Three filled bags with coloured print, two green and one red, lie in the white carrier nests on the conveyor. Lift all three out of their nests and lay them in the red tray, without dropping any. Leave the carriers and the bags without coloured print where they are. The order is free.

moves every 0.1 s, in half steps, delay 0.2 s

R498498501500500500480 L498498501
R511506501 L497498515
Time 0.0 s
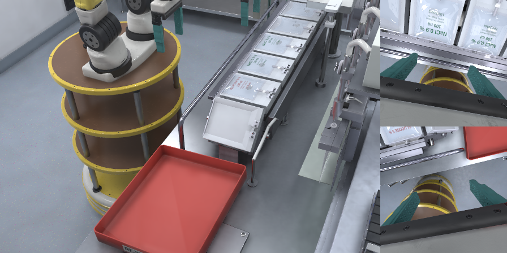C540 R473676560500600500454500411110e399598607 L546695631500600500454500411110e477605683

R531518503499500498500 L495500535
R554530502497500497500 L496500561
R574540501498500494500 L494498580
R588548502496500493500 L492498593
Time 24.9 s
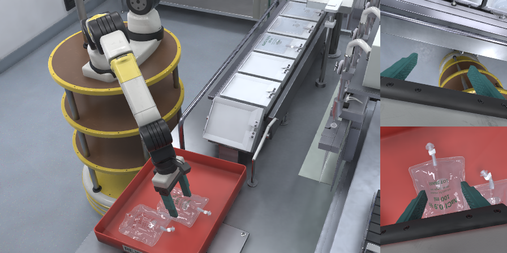C540 R477760462519598491454500411075e430653539 L541695691500600500454500411110e458599704

hold
R501498504
R502498506
hold
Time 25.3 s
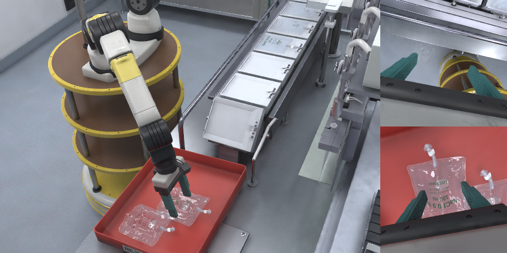C540 R477760462519598491454500411075e430653539 L541695691500600500454500411110e459599704

hold
hold
R495478507
R493458511
R494434518
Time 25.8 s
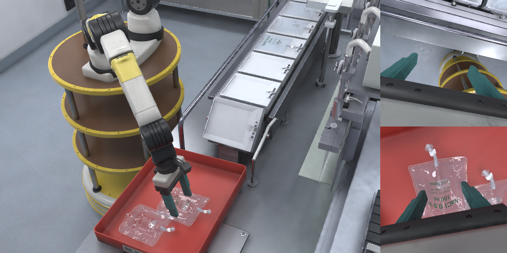C540 R477760463518598491454500411075e430652539 L541695691500600500454500411110e459599704

R497420528
R507410543
R516412557
R531422568
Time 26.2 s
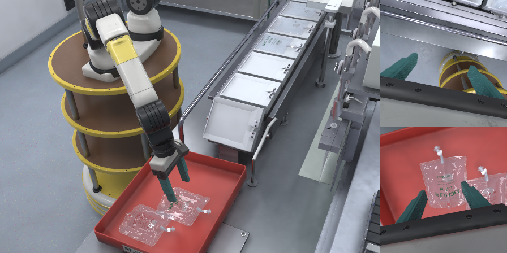C540 R477748466519598491454500411075e428643544 L541695691500600500454500411110e458599704

R540434576500500500515
R547442581
R549446581
R549446581501500502500
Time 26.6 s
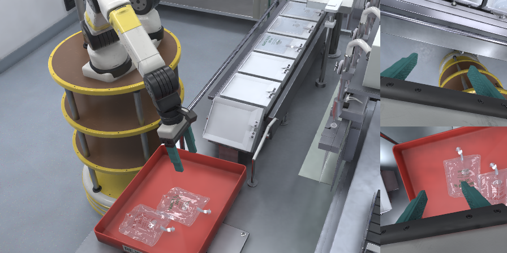C540 R484729482519598490454500411075e428628555 L542695691500600500454500411110e459599704

R549446581
R549450584
R549454587
R549460587501500502500
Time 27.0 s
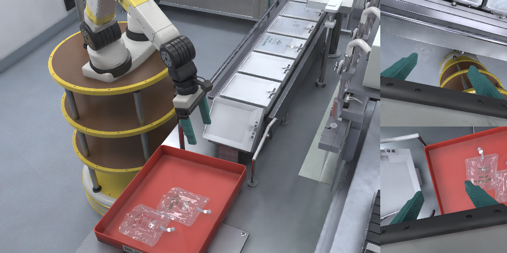C540 R495718500518598490454499411090e430619567 L542695691500600500454500411110e459599704

R550466588
R551472590
R550478594
R550482594
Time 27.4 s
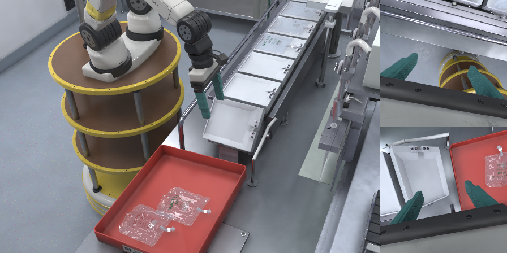C540 R507710519518598490454499411090e431612578 L542695691500600500454500411110e459599704

R550490594501500502500
R550496594
R549498597
R549498597
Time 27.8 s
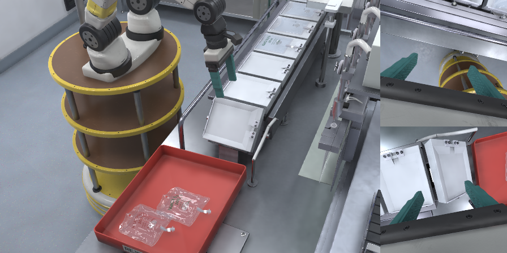C540 R518707539517598490454499411090e434609586 L542695691500600500454500411110e459599704

R548500595
R548502595503500500500
R549500597
R549500597
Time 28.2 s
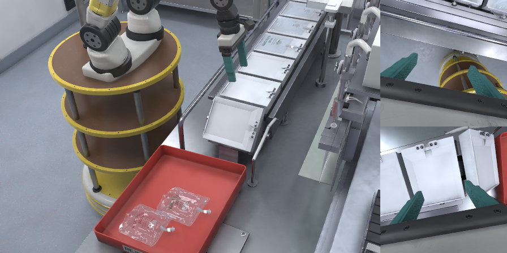C540 R529707560517598491453499411090e439609592 L542695691500600500454500411110e459599704

R548500595
R547500594
R550498594501500502500
R550500594
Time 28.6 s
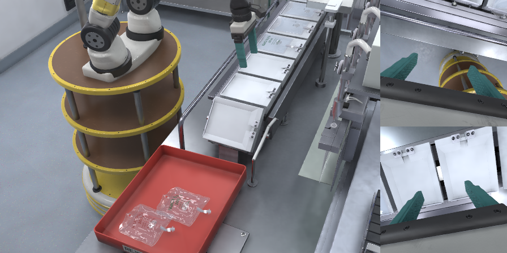C540 R540708581516598491453500411090e446610598 L542695691500600500454500411110e459599704

R548502595
R548500595
R548500595
R548500595
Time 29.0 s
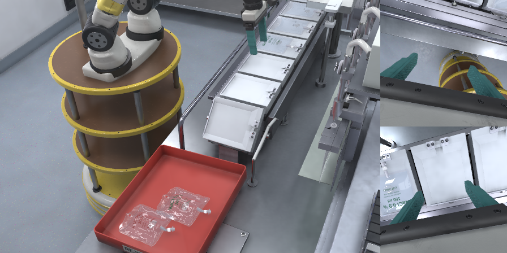C540 R552708602515599492453500412090e456614606 L542695692500600500454500411110e458599704

R546500592
R542500582
R536500571
R525498552
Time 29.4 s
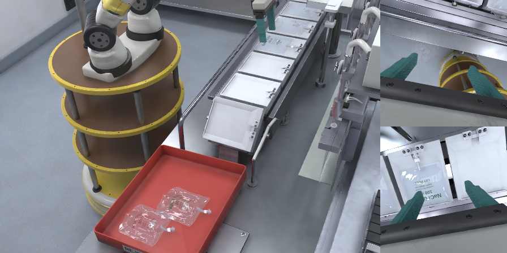C540 R561708620515599492453500412090e466620616 L542695692500600500454500411110e458599704

R515498534
R507498515
hold
hold
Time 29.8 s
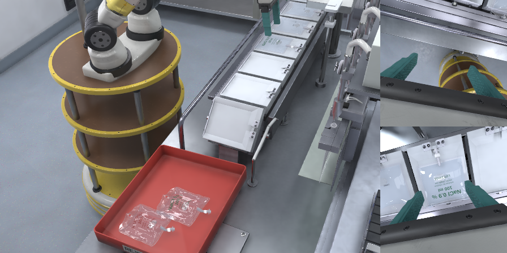C540 R568708633515598492453500412090e472625622 L542695692500600500454500411110e458599704

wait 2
R496500498
R495500497
R496498495
hold
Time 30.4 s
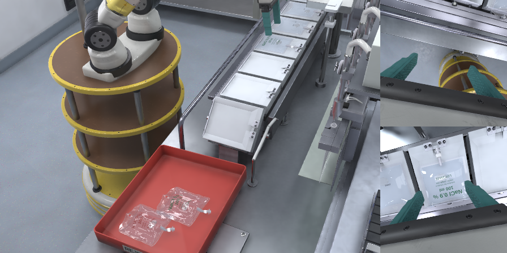C540 R568708633515598492454500411090e472625623 L542695692500600500454500411110e458599704

hold
R497520497
R499540496
R502554493
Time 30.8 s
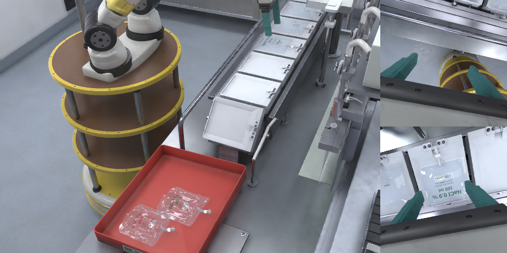C540 R568708632515598492453500411090e472625622 L542695692500600500454500411110e458599704

R505556493500498500500
R503550495
R502538496
R502526496
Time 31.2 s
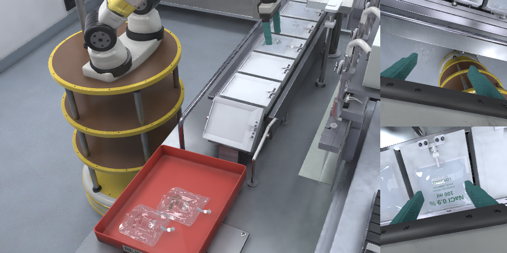C540 R569719631515599492454500411090e475628622 L542695692500600500454500411110e459599704

R500518497
R500514497500500500490
R500514497500500500490
R499514496500500500490
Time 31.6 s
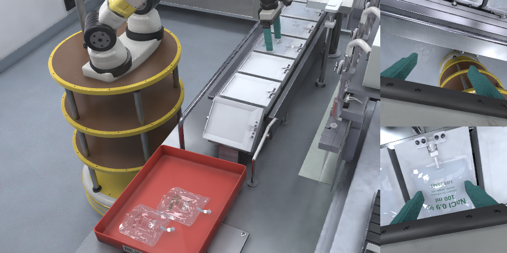C540 R570724631515599492454500411090e477630622 L541695692500600500454500411110e459599704

R497514497499500498490
R497512497499500498490
R499512498500500500490
R497512497500500500490
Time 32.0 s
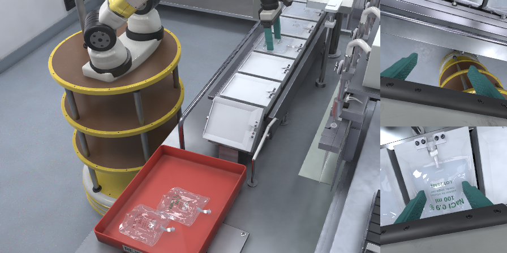C540 R570724631515598492454500411080e477630622 L542695692500600500454500411110e459599704

R497512497500500500490
R496512498500500500490
R496512498500500500490
R496512498500500500490
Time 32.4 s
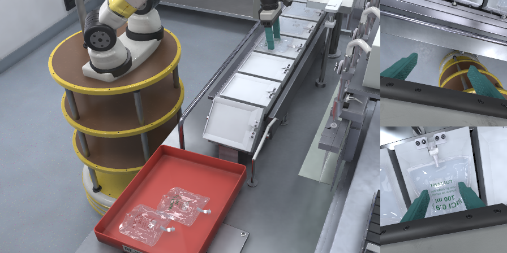C540 R570724631516598492454500411065e477630622 L542695692500600500454500411110e459599704

R496512498500500500490
R496512498500500500490
R495512497498500501490
R493512498500500503490
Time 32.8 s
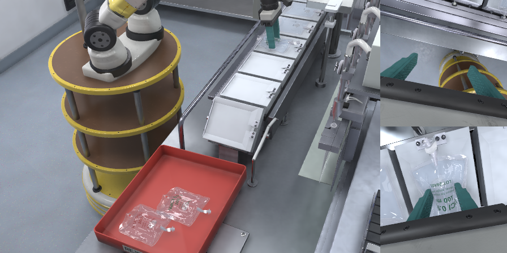C540 R571724631516598492454500411049e477630622 L542695692500600500454500411110e459599704

R494512499501500502490
R494512499500500500490
R494512499500500500490
R494512499500500503490
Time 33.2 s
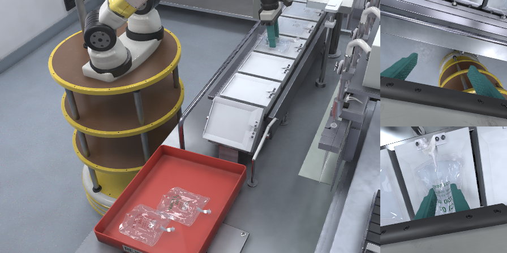C540 R571724631516598492454500411032e477630622 L542695692500600500454500411110e459599704

R494512499500500503490
R494514499500500500491
R494512499500500500492
R494514499501500502494
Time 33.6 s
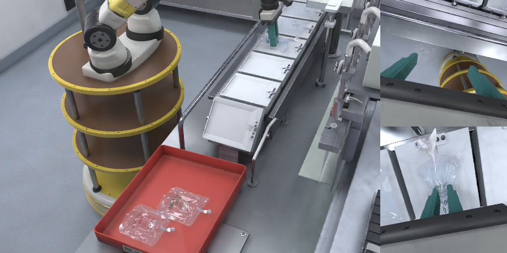C540 R571724631516598492454500411017e477630622 L542695692500600500454500411110e459599704

R494514499500500503494
R494514499498500501495
R494514499500500500495
hold
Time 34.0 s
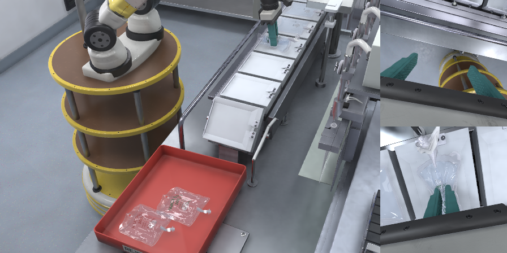C540 R571724630516598492454500411009e477630622 L542695692500600500454500411110e459599704

hold
R493500501
R488482502
R485458504
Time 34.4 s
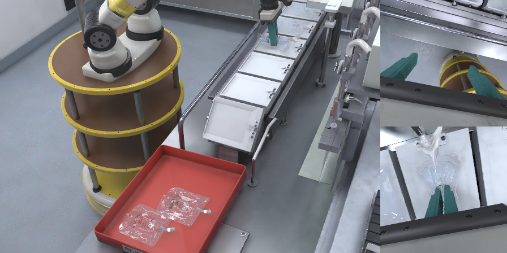C540 R571724631517598492454500411006e476630622 L542695692500600500454500411110e459599704

R480434501
R467422483
R455424459
R446448435e451460457
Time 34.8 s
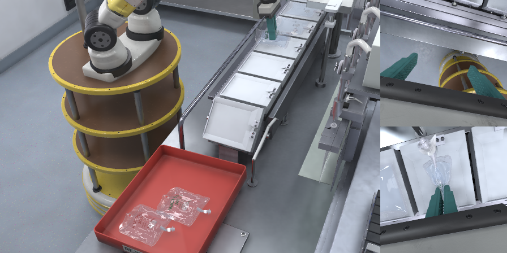C540 R568716631516598492454500411005e473626622 L542695692500600500454500411110e459599704

R441476419
R437492409
R437496409
R437498409
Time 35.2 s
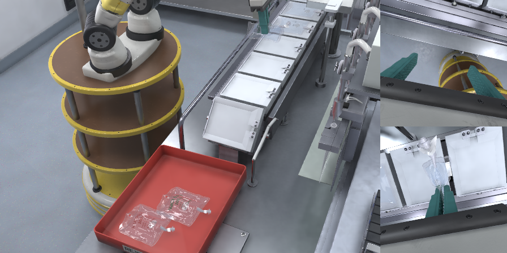C540 R558705618516598492454500411005e461616614 L542695692500600500454500411110e459599704

R437498409
R439498411
R439498411
R439498411499502498500
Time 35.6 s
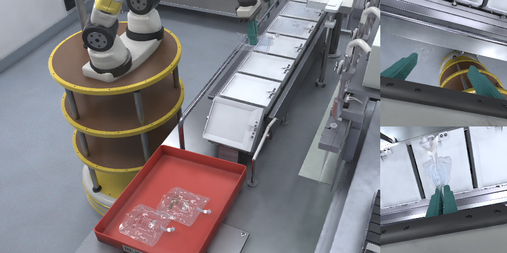C540 R546705601516598492454500411005e449610605 L542695692500600500454500411110e459599704

R440496409
R437496409
R437498409
R439498411
